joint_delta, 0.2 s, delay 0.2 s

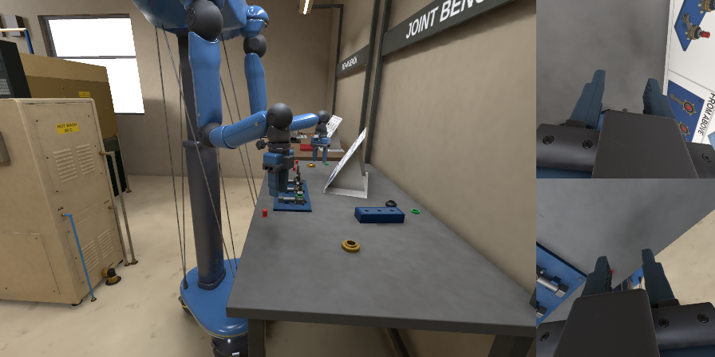R joints 20 -7 118 0 -111 0, 364 -318 148, 0 0 -100, -34 -94 0, 38. L joints 19 -2 104 0 -102 53, 406 325 99, 0 -1 -100, 95 -32 1, 46. Torso joints 842. Base. Camera 568 -1009 424, -31 90 -31, 95 33 0

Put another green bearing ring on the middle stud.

L636575388496538500500 B500500500
